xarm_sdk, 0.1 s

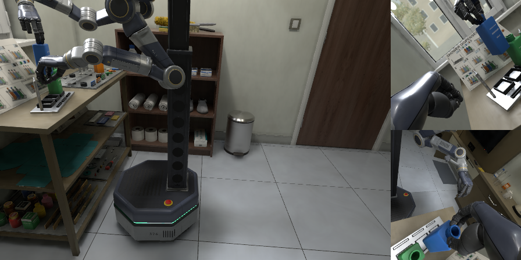R 501 36 1052, 0 0 -100, -56 83 0, 21, tips 15 27 125, 24 63 126, 7 64 125, -10 43 57, -22 41 52. L 371 259 933, 49 -8 -87, -85 14 -50, 0, tips 14 -47 122, 22 -51 125, 3 -49 124, -12 -51 122, -28 -53 110. Base. Camera -144 1173 1199, -5 -89 -45, -100 3 5
right.set_servo_cartesian([500.8, 35.6, 1051.8, 179.9, 0.1, -145.9])
right.set_gripper_position(188)
right.move_thumb(15.1, 27.4, 124.8)
right.move_index(24.5, 63.3, 125.8)
right.move_middle(6.6, 63.9, 125.3)
right.move_ring(-10.4, 42.8, 57.0)
right.move_little(-21.5, 41.1, 51.7)
left.set_servo_cartesian([371.2, 259.4, 932.7, -150.0, 0.0, -99.3])
left.set_gripper_position(0)
left.move_thumb(13.5, -47.4, 121.7)
left.move_index(21.7, -50.6, 125.3)
left.move_middle(2.7, -48.5, 124.0)
left.move_ring(-12.3, -50.7, 121.7)
left.move_little(-28.0, -53.2, 109.5)
base.move(0.0, 0.0, 0.0)

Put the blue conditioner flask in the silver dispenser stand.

right.set_servo_cartesian([501.7, 42.3, 1019.2, 179.9, -0.1, -144.7])
right.set_gripper_position(57)
right.move_thumb(16.1, 31.4, 123.8)
right.move_index(23.5, 61.3, 124.8)
right.move_middle(6.6, 62.9, 125.3)
right.move_ring(-10.4, 41.8, 59.0)
right.move_little(-21.5, 41.1, 53.7)
left.set_servo_cartesian([371.2, 259.3, 932.8, -150.0, 0.1, -99.3])
left.move_thumb(18.9, -72.4, 107.0)
left.move_index(19.1, -32.5, 116.3)
left.move_middle(4.3, -41.8, 120.2)
left.move_little(-27.8, -54.0, 109.5)
base.move(0.0, -0.1, 0.0)
